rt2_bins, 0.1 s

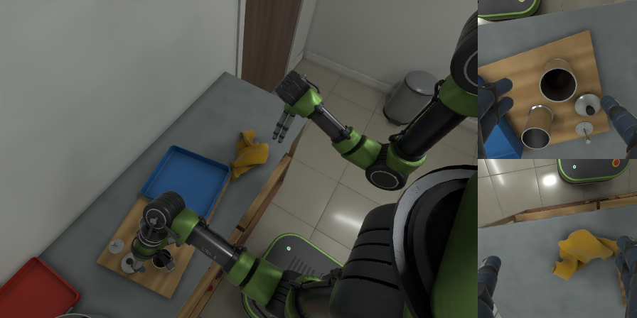R 397 -271 223, 0 0 -100, 0 100 0, 126, tips 0 -75 146, 12 74 147, -12 74 147. L 463 318 152, 0 0 -100, 17 99 0, 99, tips 0 59 146, 12 -58 147, -12 -58 147. Base. Camera 201 342 978, 28 -44 -85, -80 -60 4

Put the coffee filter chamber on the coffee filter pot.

0 128 128 128 128 128 128 0 128 128 128 128 128 128 128 128 128 129 128 126 128 128 127 54 128 128 128 128 128 128 128 128 128 128 128 128
